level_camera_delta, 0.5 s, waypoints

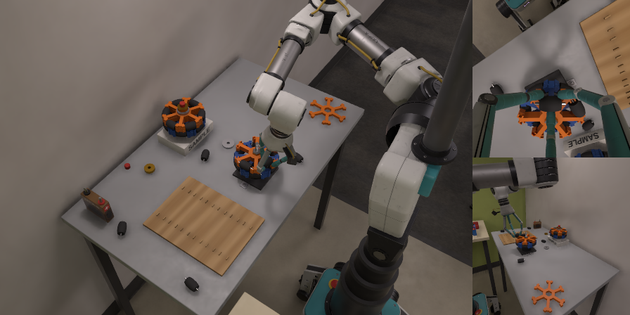R 89 1016 851, -12 96 25, -99 -14 7, 28, tips 0 -21 198, 16 9 200, -20 11 200. Base. Camera 1931, 0 76 65, 100 0 0

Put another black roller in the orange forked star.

R500508499500499500485t500505499i490498498m511494496 B500500500
